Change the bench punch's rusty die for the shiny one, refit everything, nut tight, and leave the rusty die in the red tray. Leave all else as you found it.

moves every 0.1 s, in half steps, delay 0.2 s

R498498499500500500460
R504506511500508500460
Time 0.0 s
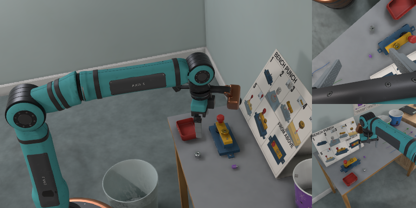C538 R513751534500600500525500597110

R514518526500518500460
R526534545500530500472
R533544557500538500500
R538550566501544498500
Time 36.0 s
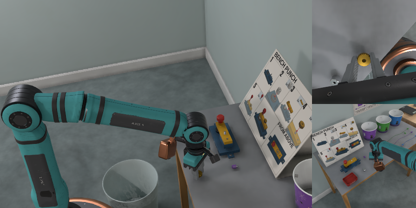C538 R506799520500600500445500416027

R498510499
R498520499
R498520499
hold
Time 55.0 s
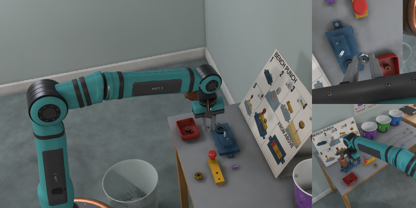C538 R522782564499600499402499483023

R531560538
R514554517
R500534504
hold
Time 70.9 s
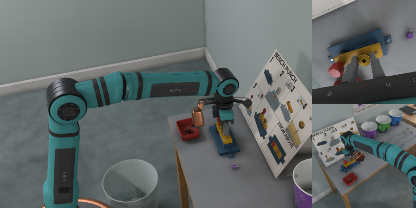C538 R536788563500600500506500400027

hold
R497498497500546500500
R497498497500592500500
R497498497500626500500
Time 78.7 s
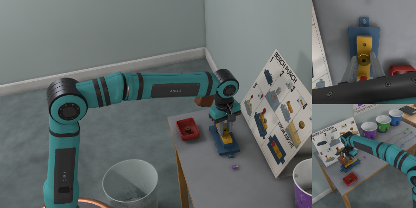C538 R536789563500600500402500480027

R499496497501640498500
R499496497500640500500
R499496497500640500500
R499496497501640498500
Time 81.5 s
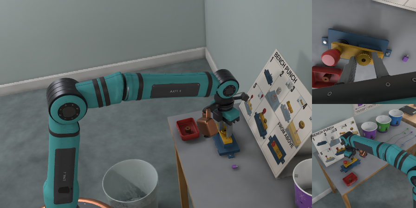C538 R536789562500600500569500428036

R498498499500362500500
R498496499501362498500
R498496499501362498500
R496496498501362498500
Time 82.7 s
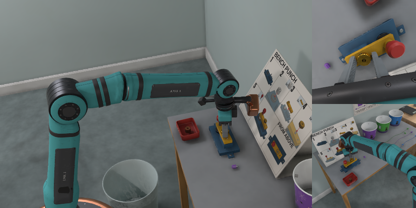C538 R536789563500600500488500599036

R497498497500362500500
R496498498500362500500
R498496499502362501500
R498496499502362501500
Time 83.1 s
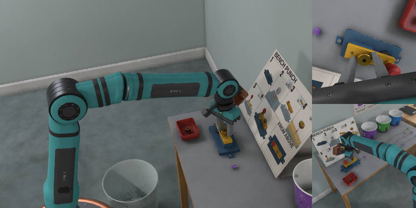C538 R536789562500600499419501558036

R498496499500362500500
R498498499500362500500
R498498499500360500500
R498498499499360502500
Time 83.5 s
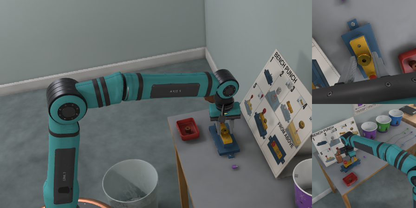C538 R536789563500600500402500478036

R498496499500362500500
R498496499500370500500
R498496499500408500500
hold
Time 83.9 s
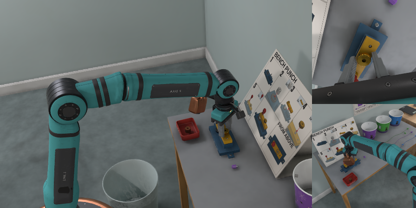C538 R536789563500600500442500419036

hold
R496498498498498499464
hold
R496498498500500500500
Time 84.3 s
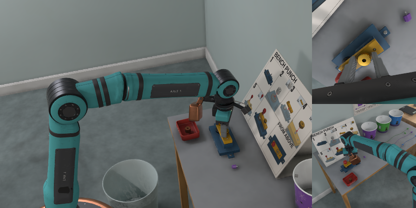C538 R536789563500600500469500405028

hold
hold
hold
R497498497500546500500
R496498498500594500500
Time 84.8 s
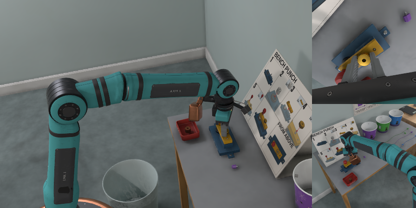C538 R536789563500600500469500405027

R496498498500628500500
R498498499500638500500
R498498499500640500500
R498496499500640500500
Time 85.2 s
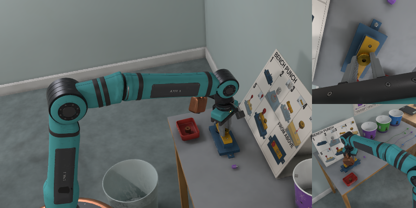C538 R536789563500600500419500442027

R498496499500638500500
R498496499501638498500
R499496497501638498500
R499496497501638498500
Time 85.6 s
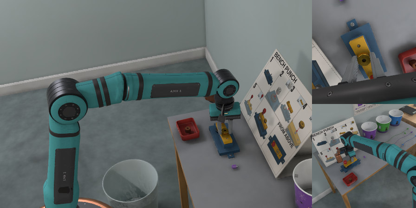C538 R536789563500600500402500522027

R499496497501638498500
R498496499501640498500
R498496499500640500500
R498496499500638500500
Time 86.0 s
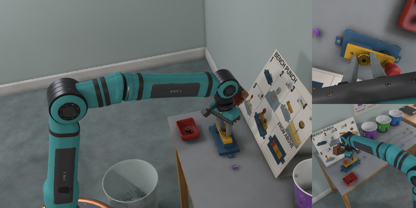C538 R536789563500600500442500581027

R499496497500638500500
R499496497500638500500
R499496497500638500500
R499496497500638500500
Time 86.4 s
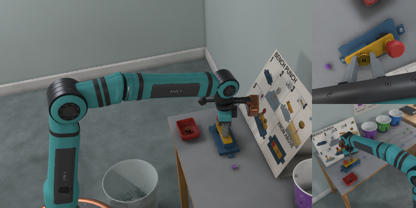C538 R535789563500600500532500595027

R499496497500640500500
R499496497500640500500
R499496497500638500500
R499496497500638500500
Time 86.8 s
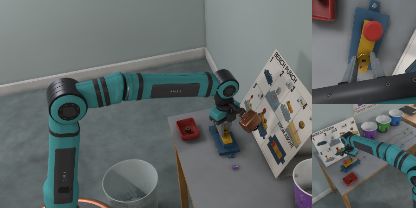C538 R536789563500600500587500549027

R499496497500638500500
R499496497500638500500
R497496497500638500500
R497496497500632500500
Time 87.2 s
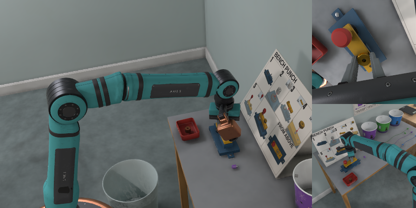C538 R536789563500600500591500459027

R497496497500592500500
R497496497500548500514
R497496497500516500509
hold
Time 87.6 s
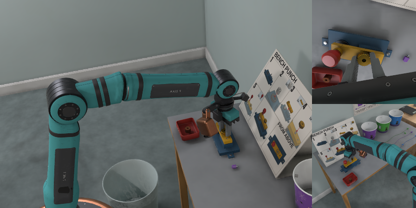C538 R536789563500600500551500414029

R498496499
R498496499500490500500
R498496499500452500500
R498498499500408500500
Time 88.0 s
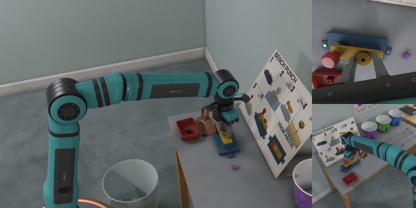C538 R536789562500600500551500414036

R498498499500376500500
R498498499500364500500
R498496499500362500500
R498496499500362500500
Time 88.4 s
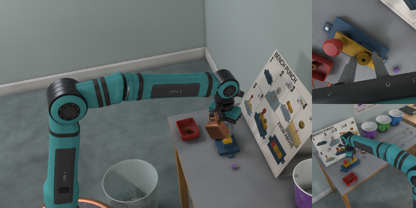C538 R536789562500600500587500451036

R496496498501362498500
R496498498501362498500
R496498498501362498500
R498498499501362498500
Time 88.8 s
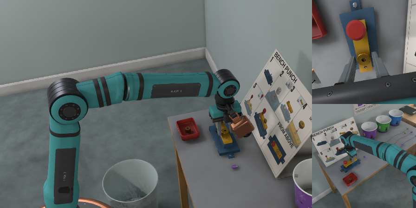C538 R536789563499600500595501532036

R498496499501362498500
R498496499501362498500
R498496499500362500500
R498498499500362500500
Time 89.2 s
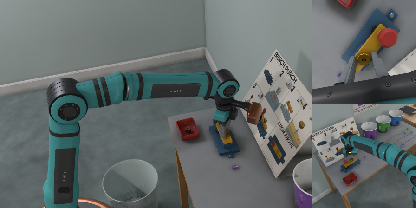C538 R536789563500600500530500595036

R498498499500360500500
R497498497500360500500
R497496497500362500500
R498496499500362500500
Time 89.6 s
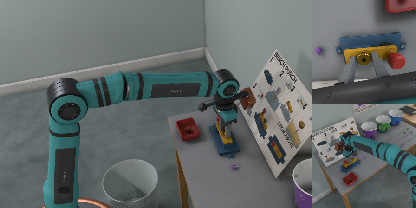C538 R536789563500600500458500591036

R498496499502362501500
R498498499502362501500
R499498497500362500500
R498498499500362500500
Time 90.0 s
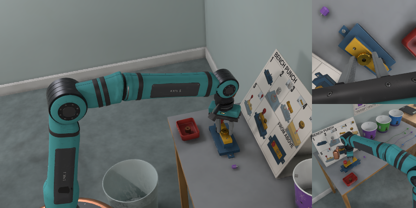C538 R536789563500600500402500520036

R498496499500362500500
R498496499500362500500
R498496499500362500500
R496498498500368500500
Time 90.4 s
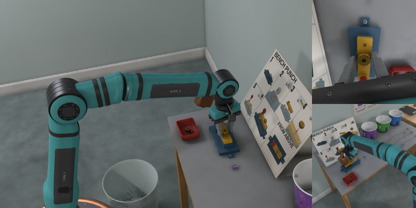C538 R536789563500600500414500449036

R496498498499408502500
R498496499499452502500
R498496499
R498498499498498499464
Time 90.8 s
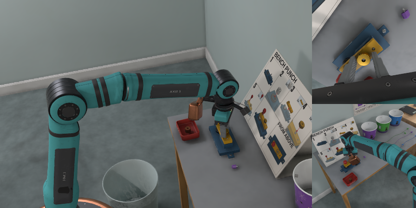C538 R536789562500600500468500405036

hold
hold
hold
hold
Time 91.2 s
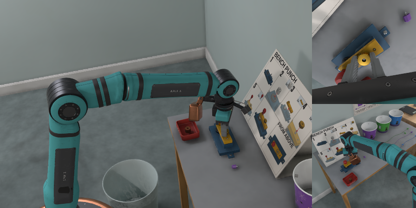C538 R536789563500600500469500405027

hold
R496498498500546500500
R496498498500592500500
R496498498500628500500
R498498499500638500500
R498498499500640500500
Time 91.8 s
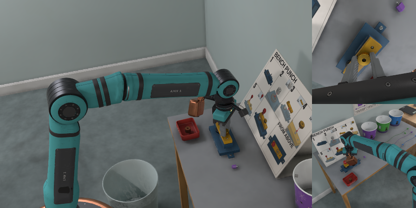C538 R536789563500600500441500420027

R498498499501638498500
R498496499501638498500
R498496499500638500500
R499496497500638500500
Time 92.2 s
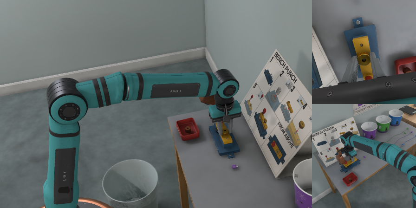C538 R536789563500600500400500501027

R499496497500638500500
R499496497500640500500
R498496499500640500500
R498496499500638500500
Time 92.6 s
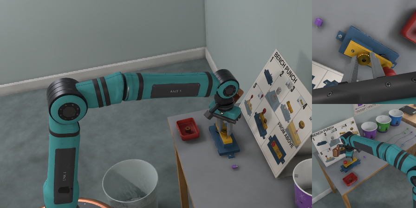C538 R536789563500600500426500567027

R498496499500638500500
R499496497500638500500
R499496497500638500500
R499496497500638500500
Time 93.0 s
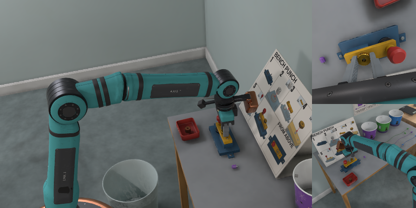C538 R535789563500600500501500600027

R499496497500640500500
R499496497500640500500
R499496497500638500500
R499496497500638500500
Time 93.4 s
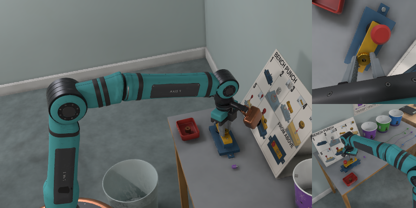C538 R536789563500600500575500566027

R499496497500638500500
R499496497500640500500
R499496497500638500500
R497496497500638500500
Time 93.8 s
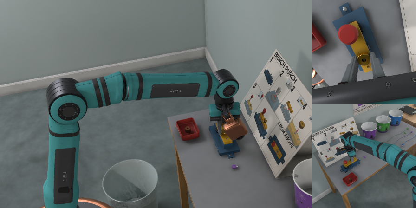C538 R536789563500600500598500478027

R497496497500630500500
R497496497500592500500
R497496497500548500514
R497496497500516500509
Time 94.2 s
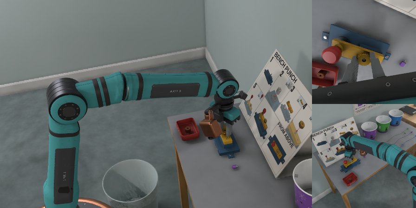C538 R536789563500600500561500420027

hold
hold
R498496499500492500500
R498496499500456500500
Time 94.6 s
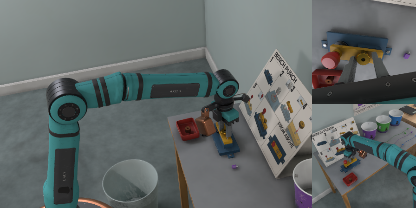C538 R536789562500600500550500413036

R498496499500414500500
R498498499500384500500
R498498499500374500500
R498498499500370500500
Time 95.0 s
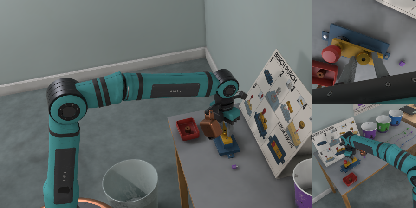C538 R536789562500600500580500440036

R498496499500370500500
R498496499501370498500
R496496498501370498500
R496498498501370498500
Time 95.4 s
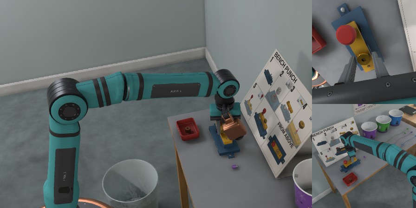C538 R536789563500600500599500514036

R496498498500370500500
R498498499500370500500
R498496499500370500500
R498496499501370498500
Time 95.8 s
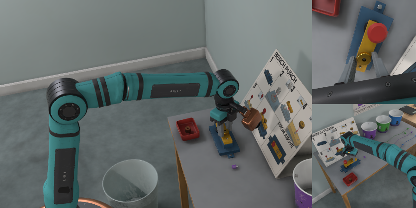C538 R536789563500600500567500574036

R498496499501370498500
R498498499501372498500
R499498497500372500500
R497498497500370500500
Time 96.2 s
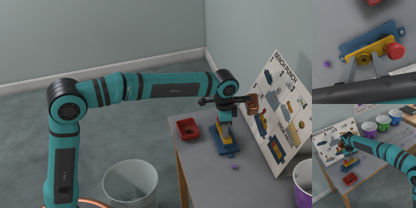C538 R536789563500600500495500600036

R497496497500370500500
R496496498500370500500
R498496499500378500500
R498496499500414500500
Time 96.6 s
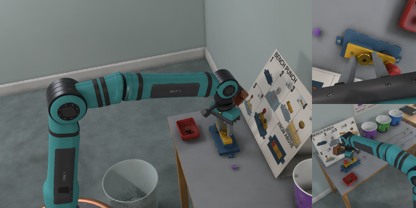C538 R536789562500600500426501568036

hold
R498496499502486501500
R498498499499498502464
hold
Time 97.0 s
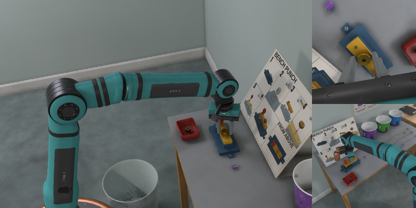C538 R536789562501600500403501526036

R498498499500500500500
hold
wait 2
R498498499500546500500
R498498499500592500500
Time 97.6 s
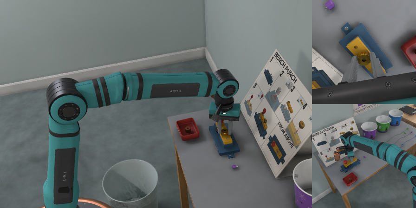C538 R536789562500600500403500526027

R498498499500626500500
R498498499500634500500
R498498499501634498500
R498498499501636498500
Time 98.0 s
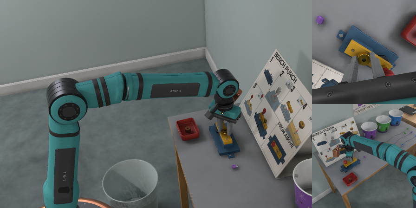C538 R535789563500600500429500571027

R499498497501636498500
R499498497501636498500
R499498497501636498500
R499498497500636500500
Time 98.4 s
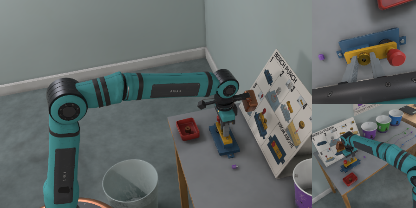C538 R535789563500600500504500600027

R499498497500636500500
R499498497500636500500
R499496497498636499500
R499496497498636499500
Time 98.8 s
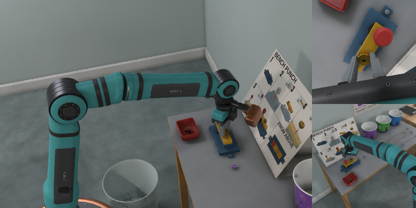C538 R535789563500600500569500573027

R499496497498636499500
R499496497498636499500
R497496497500636500500
R497496497500628500500
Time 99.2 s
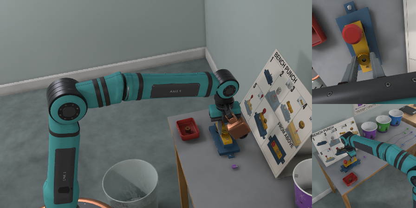C538 R536789563500600501600500499027

R497496497500592500500
hold
hold
hold
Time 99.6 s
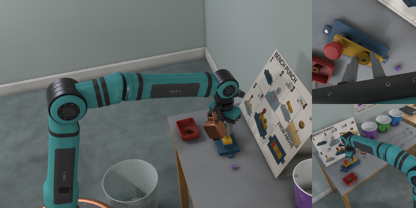C538 R536789563500600500574500433029

R499496497500504500500
hold
R499496497500504500516
hold
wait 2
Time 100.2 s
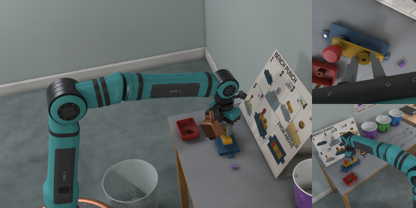C538 R535789563500600500569500428028

hold
hold
R497486501
R498462499
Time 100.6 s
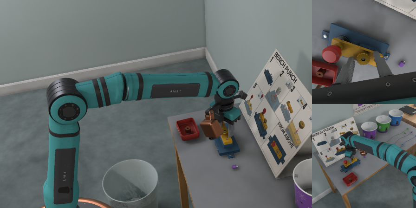C538 R536789562500600500569500427044

R496432498
R491402496
R475390493500500500540
R447390487500500500540
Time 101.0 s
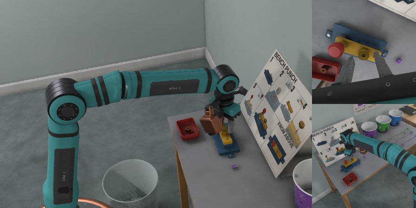C538 R536782562500600500568500427044

R433408483500500500540
R438430482500500500540
R457456487500500500526
R477478494
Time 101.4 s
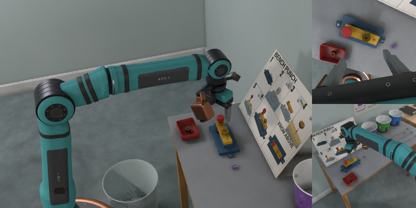C538 R526763560500600500568500427091

hold
hold
hold
hold
